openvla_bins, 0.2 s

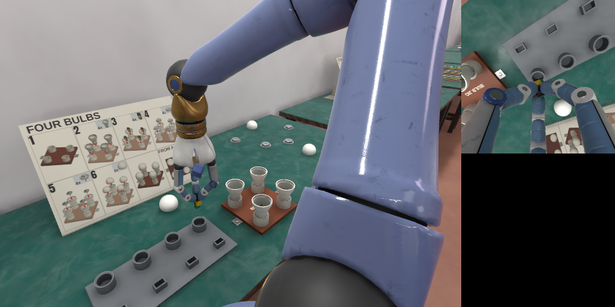R -76 92 569, 1 89 46, -96 -13 26, 8, tips 0 -9 146, 11 6 146, -11 7 146. Base. Camera 491, -2 -88 -47

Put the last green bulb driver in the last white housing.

149 113 154 128 128 128 0 128 128 128 128 128 128 128 128 128 128 128 128
